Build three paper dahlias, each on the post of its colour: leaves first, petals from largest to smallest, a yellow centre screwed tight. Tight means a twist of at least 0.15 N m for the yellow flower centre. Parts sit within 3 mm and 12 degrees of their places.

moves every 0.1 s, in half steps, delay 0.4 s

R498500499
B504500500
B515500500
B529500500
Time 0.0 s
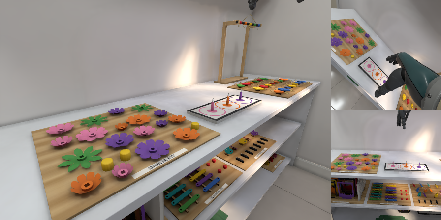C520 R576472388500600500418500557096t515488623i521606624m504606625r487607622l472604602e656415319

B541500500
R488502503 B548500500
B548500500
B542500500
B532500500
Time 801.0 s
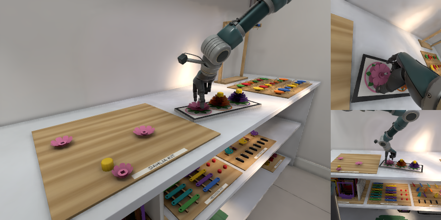C520 R530552412500600496491504599057t515498625i515596625m506544574r490540566l479539559e594447380

R500490496
R497496492
R490496489
R479494479502502501500
R468494468502504501500
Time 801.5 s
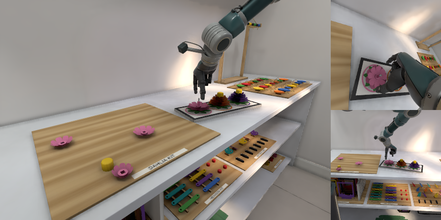C520 R530545412500600496491504599057t515498625i515596625m506544574r490540566l479539559e596442379

R458494457501504498500
R448496446501504498500
R438498437502506501500
R436504434502506501500
R434506433503506499500
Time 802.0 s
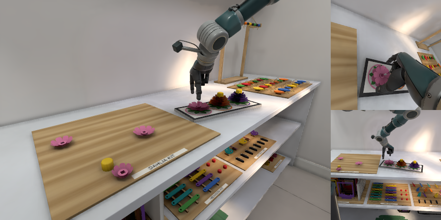C520 R524544406500600497493503600057t515498625i515596625m506544574r490540566l479539559e594447380

R434508433503508499500
R433508435502508501500e439568494
R433512435500506500500
R435516435501506498500
R437522434503506499500
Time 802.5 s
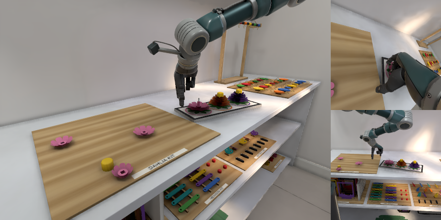C520 R508545391500600498498502600057t515498625i515596625m506544574r490540566l479539559e585461381

R439524440502506501500
R447526448502506501500e438548477
R458522457
R467518466500502500500
R478512475500502500500
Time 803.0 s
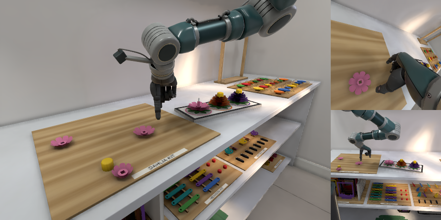C520 R490549375500600499504501600057t515498625i515596625m506544574r490540566l479539559e567480377

R487508485
R493504492
hold
hold
hold
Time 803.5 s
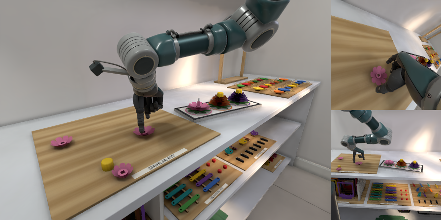C520 R481554366500600500507500600057t515498625i515596625m506544574r490540566l479539559e555490371

R502500496t500503500i500494500
R502506496500502500500
R502510496t500503500i500495500
R499510497t500503500i500498500
R499510497t500503500
R500510496t500503500
R502508496t500504500i500494500
